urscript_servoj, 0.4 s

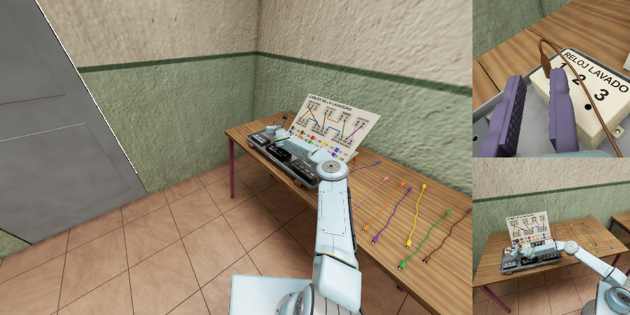R joints 24 79 68 57 22 -32 111, 931 -15 130, 99 0 -11, 0 -100 0, 22. Torso joints 463. Base. Camera 25 190 620, 76 5 -65, 6 -100 0
servoj([0.4254, 1.3701, 1.1851, 0.9897, 0.3904, -0.5639, 1.9314])
rq_move(177)
set_torso([0.463])
set_base([0.000, 0.000, 0.0000])

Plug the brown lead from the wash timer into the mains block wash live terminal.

servoj([0.4289, 1.3039, 1.1210, 1.0217, 0.5315, -0.5366, 1.8735])
rq_move(159)
set_base([0.000, 0.000, 0.0004])
